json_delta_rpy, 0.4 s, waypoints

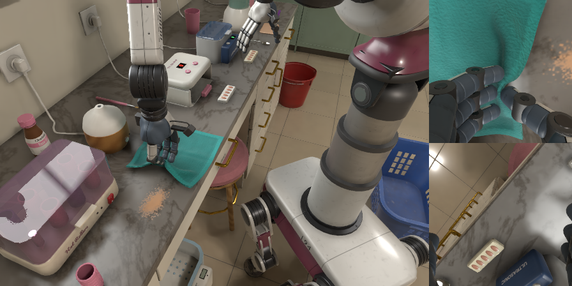R 549 18 915, 0 0 -100, 0 100 0, 126, tips 0 -75 145, 23 74 147, 0 74 147, -23 74 147. L 216 491 827, 0 -1 -100, -72 70 -1, 2, tips 0 9 143, 23 -6 145, 0 -11 147, -23 -6 145. Camera -343 584 1403, 66 -29 -69, -40 -92 0

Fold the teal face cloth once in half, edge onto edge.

{"right": {"position": {"x": 0.1, "y": -0.9, "z": -0.1}, "rotation": {"roll": 0.1, "pitch": 0.0, "yaw": 0.0}}, "left": {"position": {"x": 58.5, "y": -58.6, "z": 26.8}, "rotation": {"roll": 9.1, "pitch": 9.1, "yaw": 0.7}, "grip": 0.00, "thumb": {"thumb_x": 0.0, "thumb_y": -3.1, "thumb_z": -1.0}, "index": {"index_x": 0.0, "index_y": 0.5, "index_z": -0.2}, "middle": {"middle_x": 0.0, "middle_y": 4.4, "middle_z": -1.4}, "ring": {"ring_x": 0.0, "ring_y": 0.5, "ring_z": -0.2}}}
